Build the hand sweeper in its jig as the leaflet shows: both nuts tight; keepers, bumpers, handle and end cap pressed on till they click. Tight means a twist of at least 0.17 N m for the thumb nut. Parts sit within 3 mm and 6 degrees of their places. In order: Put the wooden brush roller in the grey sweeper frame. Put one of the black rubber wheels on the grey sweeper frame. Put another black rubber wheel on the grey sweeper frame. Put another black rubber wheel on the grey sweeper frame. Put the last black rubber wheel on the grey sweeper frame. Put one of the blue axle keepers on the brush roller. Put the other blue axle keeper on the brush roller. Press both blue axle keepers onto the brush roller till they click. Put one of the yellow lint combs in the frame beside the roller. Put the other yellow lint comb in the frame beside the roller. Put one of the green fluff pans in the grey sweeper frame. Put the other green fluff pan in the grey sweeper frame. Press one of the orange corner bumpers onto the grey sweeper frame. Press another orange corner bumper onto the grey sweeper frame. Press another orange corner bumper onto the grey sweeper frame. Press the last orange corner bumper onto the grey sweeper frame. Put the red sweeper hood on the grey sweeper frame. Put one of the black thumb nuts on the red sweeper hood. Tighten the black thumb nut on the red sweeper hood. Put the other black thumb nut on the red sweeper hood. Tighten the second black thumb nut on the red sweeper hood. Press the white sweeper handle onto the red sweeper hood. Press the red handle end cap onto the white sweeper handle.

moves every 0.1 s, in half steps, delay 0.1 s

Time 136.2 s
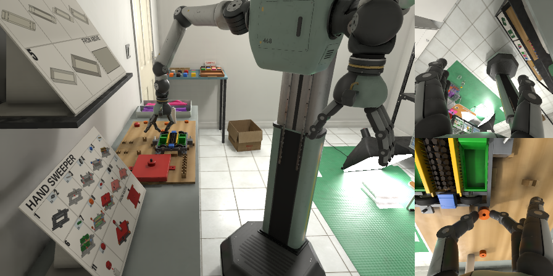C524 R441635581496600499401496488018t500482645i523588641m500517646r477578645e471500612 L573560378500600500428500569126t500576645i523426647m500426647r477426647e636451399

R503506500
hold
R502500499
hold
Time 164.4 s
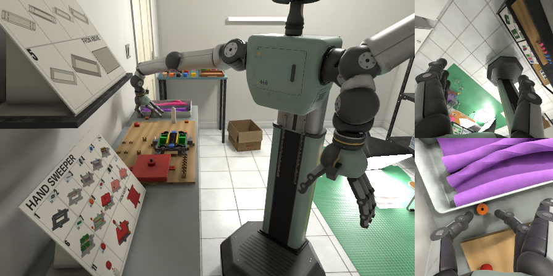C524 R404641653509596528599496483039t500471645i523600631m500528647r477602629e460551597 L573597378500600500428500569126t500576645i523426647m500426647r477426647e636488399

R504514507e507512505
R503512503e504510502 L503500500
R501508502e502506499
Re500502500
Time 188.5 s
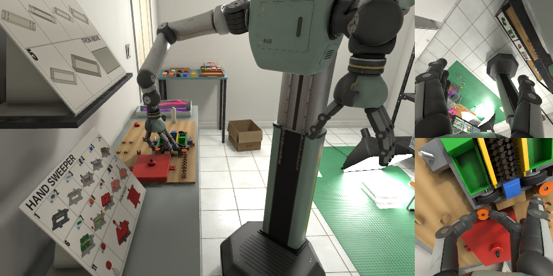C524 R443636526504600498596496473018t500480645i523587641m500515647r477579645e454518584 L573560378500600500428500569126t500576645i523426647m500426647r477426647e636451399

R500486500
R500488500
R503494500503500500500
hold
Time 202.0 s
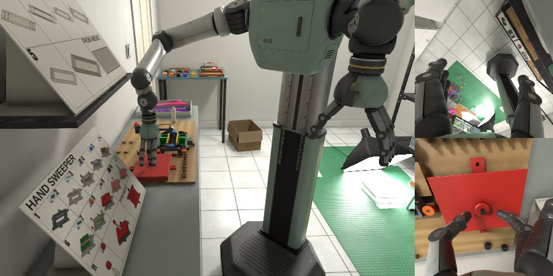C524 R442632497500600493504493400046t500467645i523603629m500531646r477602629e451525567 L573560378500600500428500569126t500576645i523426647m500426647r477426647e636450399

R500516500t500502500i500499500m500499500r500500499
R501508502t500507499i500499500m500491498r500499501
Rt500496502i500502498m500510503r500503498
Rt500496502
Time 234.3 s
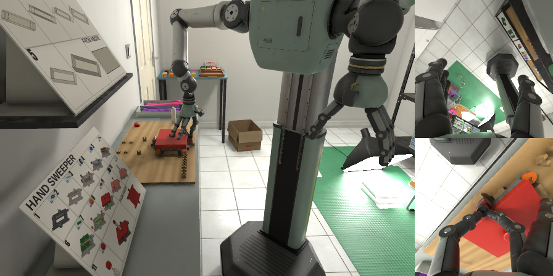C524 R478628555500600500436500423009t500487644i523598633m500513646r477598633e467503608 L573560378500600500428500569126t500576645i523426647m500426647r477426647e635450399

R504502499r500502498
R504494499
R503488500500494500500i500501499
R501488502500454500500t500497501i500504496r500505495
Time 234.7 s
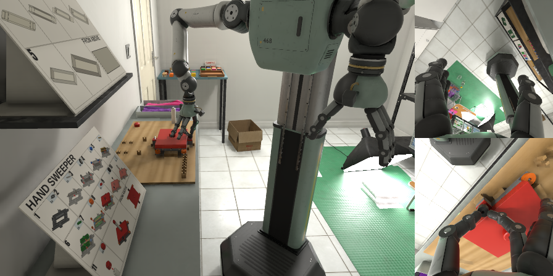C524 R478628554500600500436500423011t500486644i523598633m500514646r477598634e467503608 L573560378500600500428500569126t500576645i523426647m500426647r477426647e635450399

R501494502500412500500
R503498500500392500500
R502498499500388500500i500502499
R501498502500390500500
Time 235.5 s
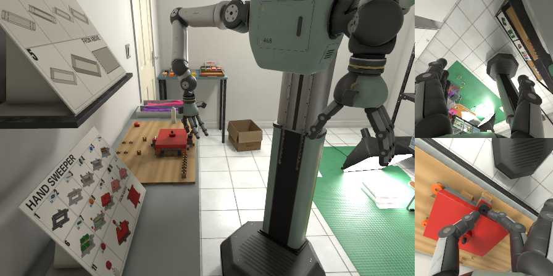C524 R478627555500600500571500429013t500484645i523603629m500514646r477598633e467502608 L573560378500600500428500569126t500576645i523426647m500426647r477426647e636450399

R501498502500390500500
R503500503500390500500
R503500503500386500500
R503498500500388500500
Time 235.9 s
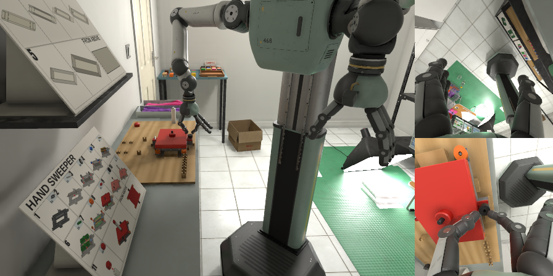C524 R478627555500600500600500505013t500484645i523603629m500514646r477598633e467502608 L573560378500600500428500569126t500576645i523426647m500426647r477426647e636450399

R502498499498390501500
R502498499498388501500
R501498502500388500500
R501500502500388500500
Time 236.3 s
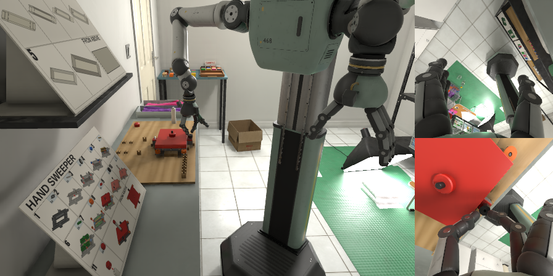C524 R478626554500600500563500578013t500484645i523603629m500514646r477598633e467501608 L573560378500600500428500569126t500576645i523426647m500426647r477426647e636450399

R501500502500390500500
R503500500500388500500
R503498500500388500500
R501498502500388500500
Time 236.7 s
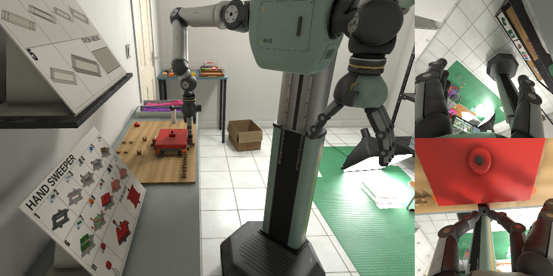C524 R478627554500600500485500599013t500484645i523603629m500514646r477598633e467501608 L573560378500600500428500569126t500576645i523426647m500426647r477426647e636450399

R501500502500398500500
R503508500500434500500
R503514500500484500500
R501512502498542501500
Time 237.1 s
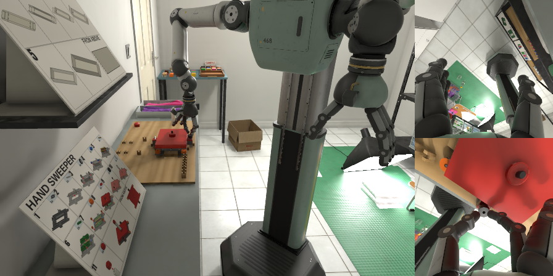C524 R478628554500600500432500574013t500484645i523603629m500514646r477598633e466502608 L573560378500600500428500569126t500576645i523426647m500426647r477426647e636450399

R501506502498588501500
R504504502500608500500m500501501
R504504502500614500500
R506504501499614498500m500501502
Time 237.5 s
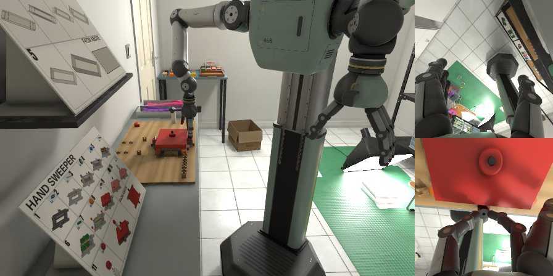C524 R478628555500600500489500599013t500484645i523603629m500514646r477598633e466503608 L573560378500600500428500569126t500576645i523426647m500426647r477426647e635450399

R504504499499614498500
R504504499500612500500m500501502
R503504497500614500500
R503504497498614501500
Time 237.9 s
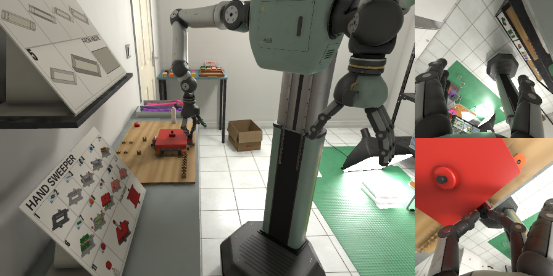C524 R478628555500600501566500575013t500483645i523603629m500514646r477598633e466503608 L573560378500600500428500569126t500576645i523426647m500426647r477426647e635450399

R503504497498614501500
R500504497498614501500m500502502
R499504498498614501500m500502502
R499504498498612501500
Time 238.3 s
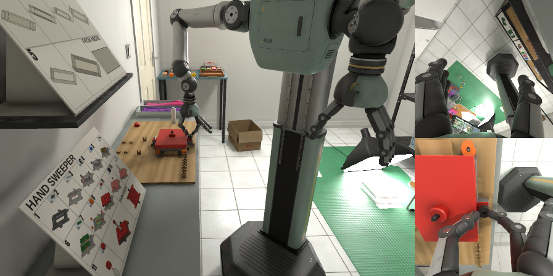C524 R478628555500600500600500502014t500483645i523603629m500514646r477598633e466503608 L573560378500600500428500569126t500576645i523426647m500426647r477426647e635450399

R499504498500616500500
R497504500500614500500
R497504500498614501500
R498504501500612503500
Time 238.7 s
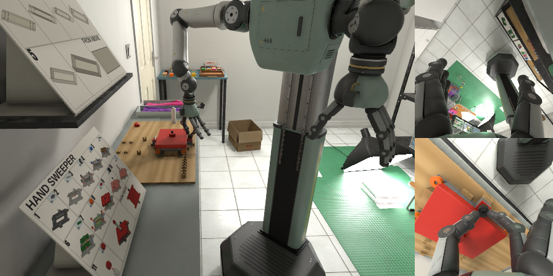C524 R478628554500600500568500426013t500483645i523603629m500514647r477598633e466503607 L573560378500600500428500569126t500576645i523426647m500426647r477426647e635450399

R501504502501612502500m500503502
R500504500500612500500
R498504501500614500500m500504502
R500502503500612500500
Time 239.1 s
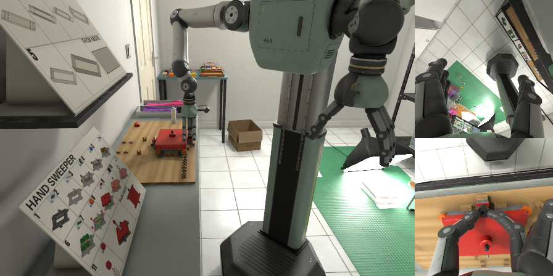C524 R478628554500600500491500400014t500483645i523603629m500515648r477598633e466503607 L573560378500600500428500569126t500576645i523426647m500426647r477426647e635450399

R504502502500606500500m500501500
R504502502500566500500m500499498
R503500500m500498498
Rm500497498
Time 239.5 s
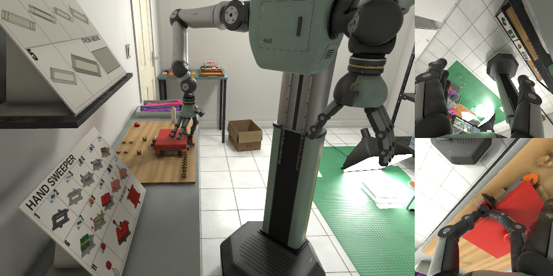C524 R478629555500600501437500423016t500484645i523603629m500517648r477598633e466503607 L573560378500600500428500569126t500576645i523426647m500426647r477426647e636450399

hold
hold
R503492500m500498499
R503486500500494500500
R500488500500456500500m500499500
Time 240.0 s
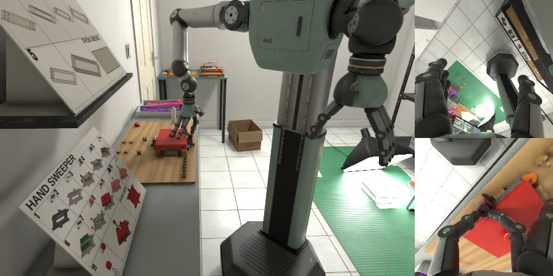C524 R478628555500600500437500423014t500483645i523603629m500515646r477598633e466503608 L573560378500600500428500569126t500576645i523426647m500426647r477426647e636450399

R500494500500412500500
R501498502500392500500m500501501
R503500503500388500500
R501500502500390500500
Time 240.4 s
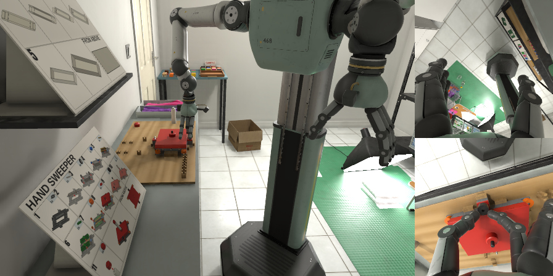C524 R478627554500600501495501400014t500483645i523603629m500515647r477598633e466502608 L573560378500600500428500569126t500576645i523426647m500426647r477426647e636450399

R503498500500388500500
R503498500500386500500
R501498502500390500500
R501498502500390500500
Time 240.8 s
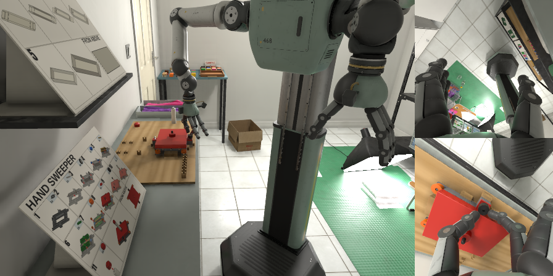C524 R478627554500600500571500429014t500483645i523603629m500515647r477598633e466502608 L573560378500600500428500569126t500576645i523426647m500426647r477426647e636450399

R501500502500388500500
R503500500500388500500
R503500500500388500500
R503498500500390500500
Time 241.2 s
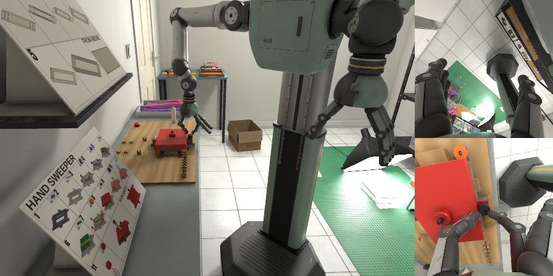C524 R478627554500600500600500505014t500483645i523603629m500515647r477598633e466502607 L573560378500600500428500569126t500576645i523426647m500426647r477426647e636450399

R503498503500388500500
R503498503500390500500
R501500502500390500500
R501500502500388500500
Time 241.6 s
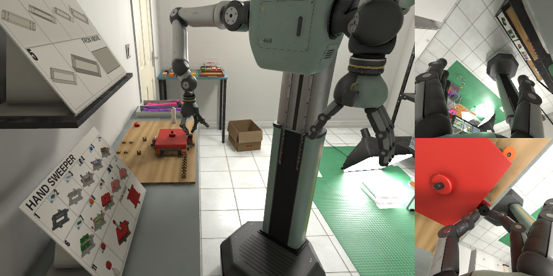C524 R478627555500600500564500577014t500483645i523603629m500515647r477598633e466501607 L573560378500600500428500569126t500576645i523426647m500426647r477426647e636450399

R501500502499388498500
R502498499499388498500
R502498499500386500500
R503498500498386501500
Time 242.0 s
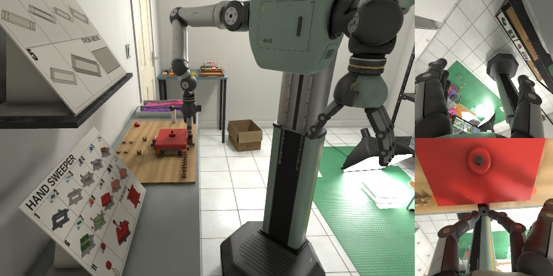C524 R478627554501600500486500599014t500483645i523603629m500515647r477598633e466501607 L573560378500600500428500569126t500576645i523426647m500426647r477426647e636450399

R501500502498396501500
R503508503500434500500
R503516500500486500500
R503512500500542500500
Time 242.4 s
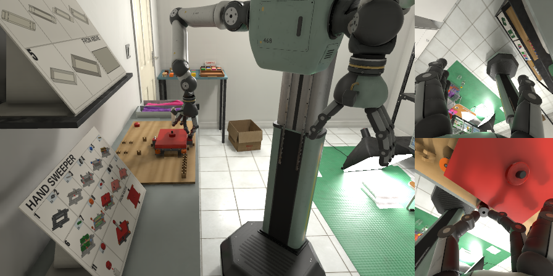C524 R478628554500600500432500574014t500483645i523603629m500515647r477598633e466502607 L573560378500600500428500569126t500576645i523426647m500426647r477426647e636450399

R501504502500588500500
R503504500500610500500
R503502500500612500500
R503502500500614500500
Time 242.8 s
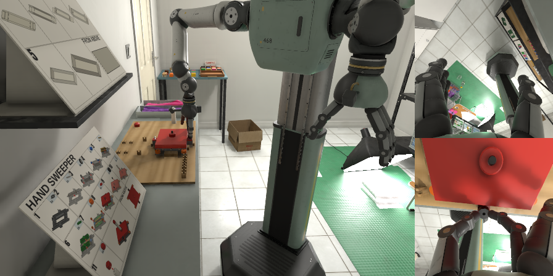C524 R478629555500600500488500599014t500483645i523603629m500515646r477598633e466503607 L573560378500600500428500569126t500576645i523426647m500426647r477426647e635450399

R504502499499616498500
R504502499497614500500m500499501
R503502500498614501500
R503502500500612500500
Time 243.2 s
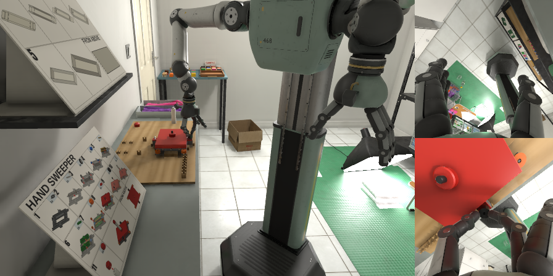C524 R478629555500600500566500575015t500483645i523603629m500515646r477598633e466503607 L573560378500600500428500569126t500576645i523426647m500426647r477426647e635450399

R502504499500614500500
R500504497500612500500
R500502497498614501500
R500502497498614501500
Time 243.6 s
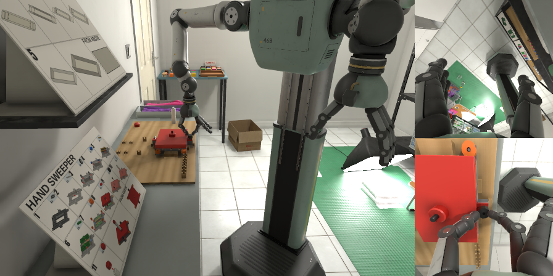C524 R478629555500600500600500502014t500483645i523603629m500515647r477598633e466503607 L573560378500600500428500569126t500576645i523426647m500426647r477426647e635450399

R500504497500614500500t500501500
R499502498500614500500
R499502498500616503500
R497502500500614503500
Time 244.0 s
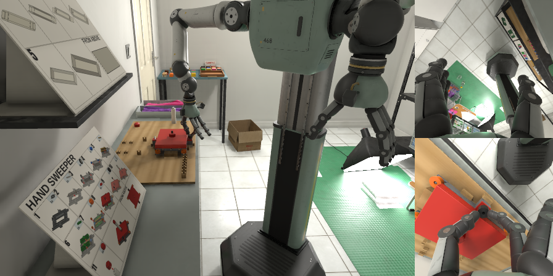C524 R479629555500600500568500427014t500483645i523603629m500514647r477598633e466503607 L573560378500600500428500569126t500576645i523426647m500426647r477426647e635450399

R498502501500614500500
R498502501500614500500
R498502501500614500500
R498502501500614500500m500501500
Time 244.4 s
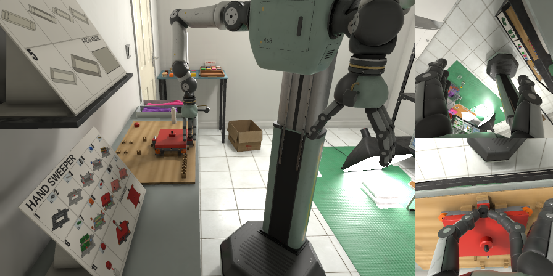C524 R478629554500600500491500400014t500483645i523603629m500514647r477598633e466503607 L573560378500600500428500569126t500576645i523426647m500426647r477426647e635450399

R498502501500604500500
R500502503500566500500
R501502502500526500500
hold
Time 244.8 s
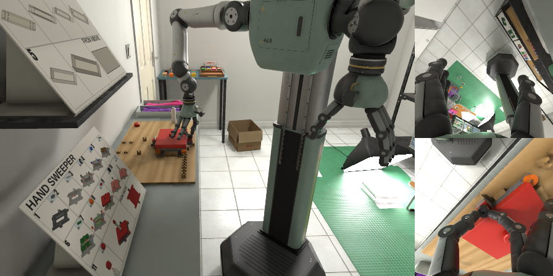C524 R478629555501600500437501422015t500483645i523603629m500515647r477598633e466503607 L573560378500600500428500569126t500576645i523426647m500426647r477426647e635450399

hold
R500492500
R503486500500494500500m500499500
R503490500498456501500
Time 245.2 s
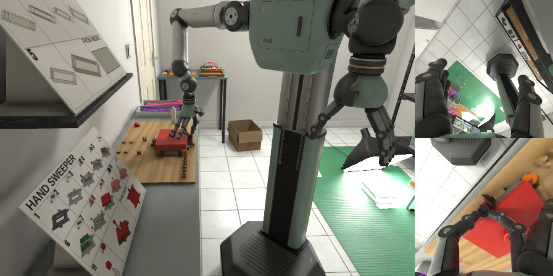C524 R478628555501600500437501422014t500484645i523603629m500516647r477598633e466503607 L573560378500600500428500569126t500576645i523426647m500426647r477426647e635450399

R501494502498414501500
R501496502501394502500
R502498499500388500500
R503500500500388500500
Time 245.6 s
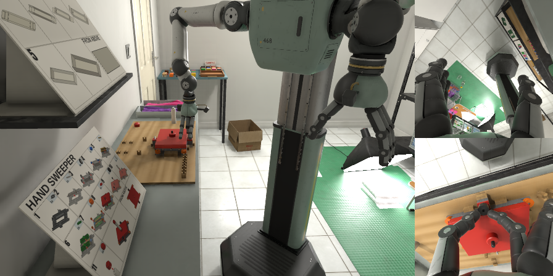C524 R478627554500600500495500400013t500484645i523603629m500515647r477598633e466501607 L573560378500600500428500569126t500576645i523426647m500426647r477426647e636450399

R501500502500388500500
R501500502500390500500
R501498502500386500500
R501498502500390500500
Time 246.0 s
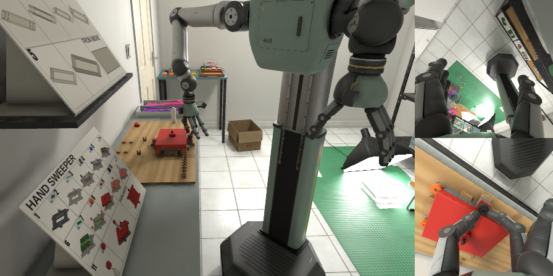C524 R478627554500600500571500429013t500484645i523603629m500515647r477598633e466502607 L573560378500600500428500569126t500576645i523426647m500426647r477426647e636450399

R501498502500388500500
R503500500498390501500
R503500500498390501500
R501498502500388500500
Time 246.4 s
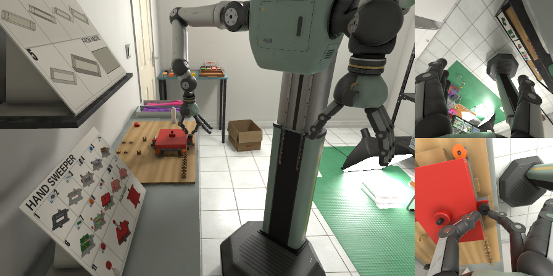C524 R478627555500600500600500505013t500484645i523603629m500515647r477598633e466501607 L573560378500600500428500569126t500576645i523426647m500426647r477426647e636450399

R501498502500388500500
R501498502500390500500
R501500502500388500500
R501500502500390500500
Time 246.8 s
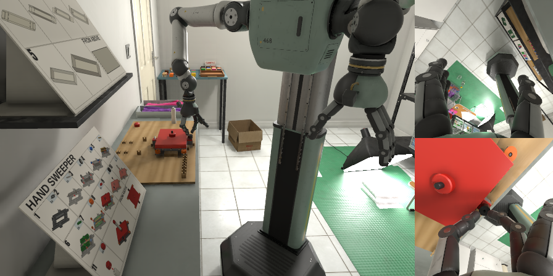C524 R478627555500600500563500578013t500484645i523603629m500515647r477598633e466501607 L573560378500600500428500569126t500576645i523426647m500426647r477426647e636450399

R503498500498390501500
R503498500498390501500
R503498503500388500500
R501498502500388500500
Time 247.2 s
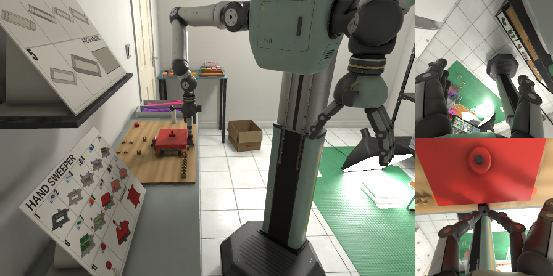C524 R478627555500600500485500599013t500484645i523603629m500515647r477598633e466501607 L573560378500600500428500569126t500576645i523426647m500426647r477426647e636450399

R500500500500398500500
R502508499500436500500
R501514502500484500500
R503512503500542500500
